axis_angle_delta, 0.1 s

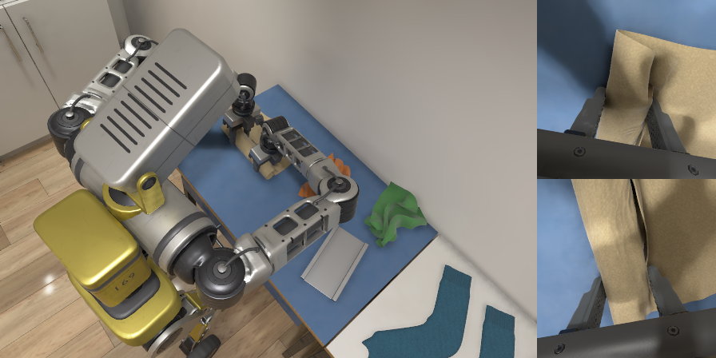R 457 12 817, 5 14 -99, 99 -14 3, 48. L 476 138 817, -9 -4 -100, 99 -14 -8, 47. Base. Camera -84 -361 1789, 45 28 -85, 67 -73 11

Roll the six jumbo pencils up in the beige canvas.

right position: -0.2 0.0 0.1; rotation: 0.11 0.99 0.00 4.5; gripper: 4.7
left position: -0.6 0.1 -0.1; rotation: 0.12 0.99 0.00 4.0; gripper: 4.4
base: 0.0 0.0 0.0
